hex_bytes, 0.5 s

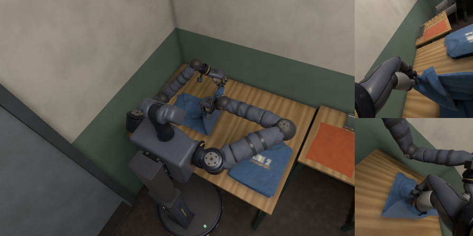R -29 1165 803, -11 99 11, -70 -15 69, 0, tips 13 36 124, 22 49 125, 4 50 127, -12 47 122, -28 49 109. L 85 1155 978, 19 98 -2, -98 19 11, 0, tips 14 -39 125, 21 -54 127, 4 -53 128, -13 -47 122, -28 -49 109. Base. Camera 2243, -14 83 55, 99 16 0

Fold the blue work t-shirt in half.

89FAEF8E67D57F6819FFF80080080080080080080080080080080080080080080068CAE07E676B7EA76CFFF800800800800800800800800800800800800800800800800800800
